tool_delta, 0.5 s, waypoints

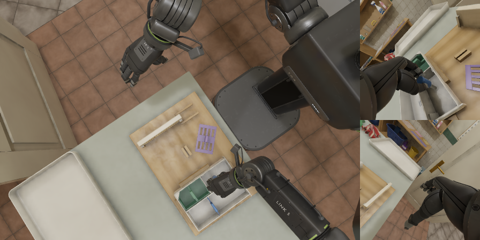R -76 607 176, 0 100 0, -82 0 -57, 81, tips 13 -10 103, 18 89 104, 3 90 105, -11 90 102, -24 88 86. L 123 868 -118, -1 100 -1, 83 1 56, 12, tips 13 -26 104, 20 -51 105, 5 -52 105, -8 -36 47, -18 -35 42. Base. Camera 963, 0 100 9, 100 0 0

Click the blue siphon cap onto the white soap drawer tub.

R500500500500500500500 L498502506500500500488t502488497i500506498m500505498r500501501l500500500 B500500500
